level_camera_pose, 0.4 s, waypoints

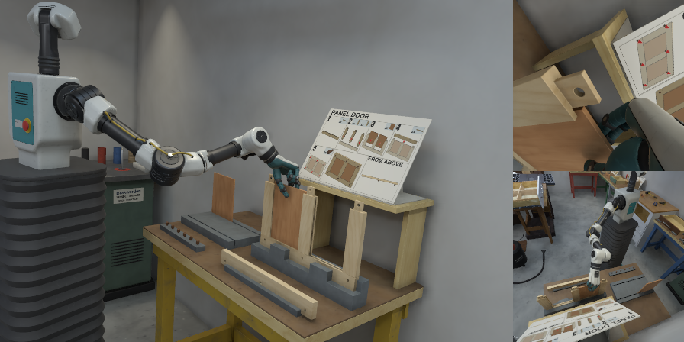R 140 344 1440, 29 89 -34, 78 -1 63, 11, tips 15 32 124, 24 58 125, 6 60 125, -10 43 56, -22 42 51. Base. Camera 607, 1 19 98, 100 -8 0
R535586610529589466578499563011t500500500i500500500m500500500r500500500l500500500 B500500500

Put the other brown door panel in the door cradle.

R526569624527592472578497563029t501493500i500510500m501509500r500498507l501497508
